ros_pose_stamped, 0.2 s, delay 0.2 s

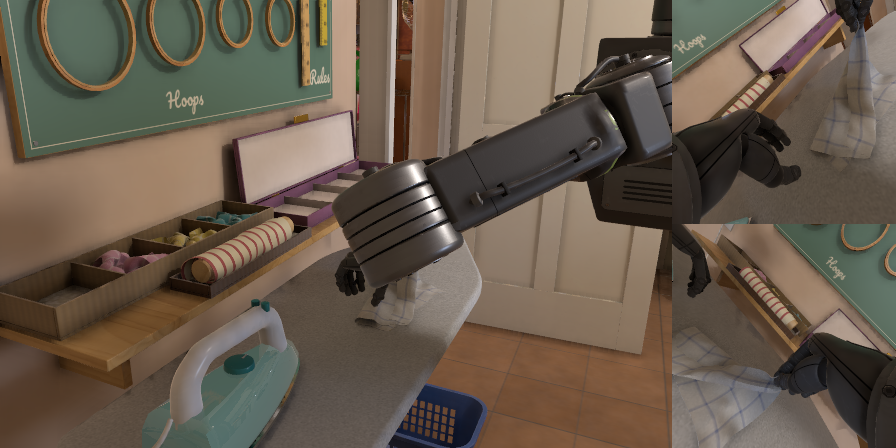R 444 -112 1012, 26 10 -96, 90 33 28, 0, tips 12 38 104, 15 43 106, 2 39 105, -11 39 102, -23 40 91. L 439 116 962, 16 -17 -97, -90 38 -22, 29, tips 12 -19 104, 18 -60 105, 3 -60 105, -11 -60 102, -23 -62 92. Base. Camera 37 911 1366, 48 -82 -30, -87 -50 0
right_pose: {position: {x: 0.4439, y: -0.1117, z: 1.0119}, orientation: {x: 0.570, y: 0.810, z: 0.115, w: 0.080}}
right_gripper: {position: 0.0000}
right_thumb: {thumb_x: 0.0121, thumb_y: 0.0382, thumb_z: 0.1043}
right_index: {index_x: 0.0152, index_y: 0.0434, index_z: 0.1057}
right_middle: {middle_x: 0.0021, middle_y: 0.0386, middle_z: 0.1055}
right_ring: {ring_x: -0.0109, ring_y: 0.0387, ring_z: 0.1020}
right_little: {little_x: -0.0231, little_y: 0.0398, little_z: 0.0914}
left_pose: {position: {x: 0.4389, y: 0.1158, z: 0.9616}, orientation: {x: -0.545, y: 0.830, z: -0.119, w: 0.021}}
left_gripper: {position: 0.0286}
left_thumb: {thumb_x: 0.0124, thumb_y: -0.0187, thumb_z: 0.1043}
left_index: {index_x: 0.0177, index_y: -0.0597, index_z: 0.1052}
left_middle: {middle_x: 0.0032, middle_y: -0.0602, middle_z: 0.1055}
left_ring: {ring_x: -0.0110, ring_y: -0.0603, ring_z: 0.1023}
left_little: {little_x: -0.0226, little_y: -0.0618, little_z: 0.0917}
base: {forward: 0.0000, left: 0.0000, turn_left: 0.000}

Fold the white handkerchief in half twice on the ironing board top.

right_pose: {position: {x: 0.4571, y: -0.1050, z: 1.0580}, orientation: {x: 0.568, y: 0.807, z: 0.132, w: 0.094}}
right_thumb: {thumb_x: 0.0152, thumb_y: 0.0602, thumb_z: 0.0933}
right_index: {index_x: 0.0165, index_y: 0.0291, index_z: 0.0997}
right_middle: {middle_x: 0.0038, middle_y: 0.0324, middle_z: 0.1017}
right_ring: {ring_x: -0.0109, ring_y: 0.0395, ring_z: 0.1025}
right_little: {little_x: -0.0226, little_y: 0.0399, little_z: 0.0913}
left_pose: {position: {x: 0.4538, y: 0.1334, z: 0.9834}, orientation: {x: -0.564, y: 0.799, z: -0.198, w: -0.063}}
left_gripper: {position: 0.0331}
left_thumb: {thumb_x: 0.0124, thumb_y: -0.0165, thumb_z: 0.1043}
left_index: {index_x: 0.0177, index_y: -0.0617, index_z: 0.1052}
left_middle: {middle_x: 0.0032, middle_y: -0.0626, middle_z: 0.1055}
left_ring: {ring_x: -0.0105, ring_y: -0.0626, ring_z: 0.1023}
left_little: {little_x: -0.0232, little_y: -0.0646, little_z: 0.0917}
